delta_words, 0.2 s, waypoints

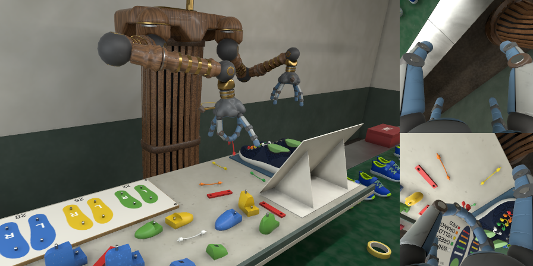R 151 387 1134, 17 98 -2, 75 -12 65, 0, tips 0 -9 165, 131 0 169, 0 6 166, -131 0 168. L 560 337 1800, 0 100 0, -79 0 -62, 195, tips 0 110 179, 110 0 179, 0 -110 179, -110 0 179. Base. Camera 557, 1 31 95, 100 -4 0

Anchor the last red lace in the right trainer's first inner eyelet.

R right 57 up 6 away 95 tipnear 2 ccw 11 tipright 5t500505496i500500500m500493496r501500501 L right 0 tipaway 0 B501501500
